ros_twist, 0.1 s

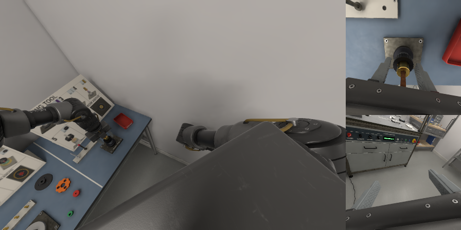R -136 -357 78, -93 4 -36, -16 84 51, 110. L 570 185 78, 0 0 -100, 43 -90 0, 54. Camera 115 -34 733, 52 -27 -81, -46 -89 0

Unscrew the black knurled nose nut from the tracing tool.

right_twist: {linear: {x: 0.000, y: 0.000, z: 0.000}, angular: {x: 0.00, y: 0.00, z: 0.00}}
right_gripper: {position: 0.110}
left_twist: {linear: {x: 0.000, y: 0.000, z: 0.000}, angular: {x: 0.00, y: 0.00, z: -2.10}}
left_gripper: {position: 0.054}
